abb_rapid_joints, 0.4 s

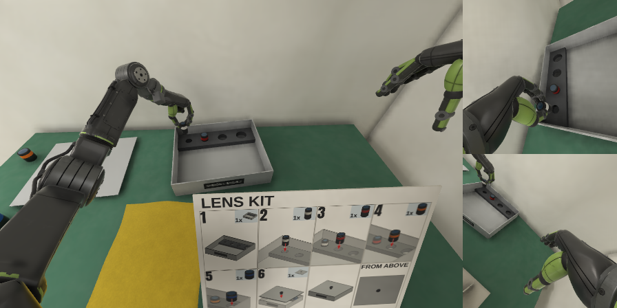R joints 91 78 -46 112 -85 96 -159, 397 -351 337, 1 1 -100, 97 25 1, 96, tips 15 -12 123, 21 106 124, 4 106 125, -13 107 122, -28 104 102. L joints 67 19 -35 57 63 -82 -32, 647 154 115, -1 1 -100, -62 78 2, 15, tips 15 -31 124, 23 -59 125, 6 -63 126, -10 -43 56, -22 -42 51. Torso joints 381. Base. Camera 103 -5 530, 68 -2 -73, -3 -100 0
T_ROB_R: MoveAbsJ [91.5,77.6,-46.3,112.3,-85.5,95.9,-158.7], vmax, fine, tool0;
T_ROB_R: g_MoveTo 96.0;
T_ROB_R: Set_thumb [15.0,-12.0,123.1];
T_ROB_R: Set_index [21.1,105.7,124.2];
T_ROB_R: Set_middle [4.0,106.2,125.3];
T_ROB_R: Set_ring [-12.5,106.7,121.6];
T_ROB_R: Set_little [-28.1,104.4,102.2];
T_ROB_L: MoveAbsJ [67.0,19.3,-34.5,57.3,62.7,-81.7,-31.9], vmax, fine, tool0;
T_ROB_L: g_MoveTo 14.9;
T_ROB_L: Set_thumb [14.6,-31.2,123.8];
T_ROB_L: Set_index [23.3,-59.5,124.7];
T_ROB_L: Set_middle [5.6,-62.6,125.5];
T_ROB_L: Set_ring [-9.8,-42.6,55.5];
T_ROB_L: Set_little [-21.9,-41.8,50.5];
Set_torso [381.3];
Set_base [0.0,0.0,0.0];

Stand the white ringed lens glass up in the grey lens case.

T_ROB_L: MoveAbsJ [64.0,18.3,-34.7,55.3,61.7,-77.4,-34.3], vmax, fine, tool0;
T_ROB_L: g_MoveTo 0.0;
T_ROB_L: Set_thumb [14.6,-44.2,119.8];
T_ROB_L: Set_index [22.3,-55.5,123.6];
T_ROB_L: Set_middle [5.6,-53.6,121.5];
T_ROB_L: Set_ring [-9.9,-42.4,55.8];
T_ROB_L: Set_little [-21.1,-41.0,51.3];
Set_base [0.1,-0.1,0.0];
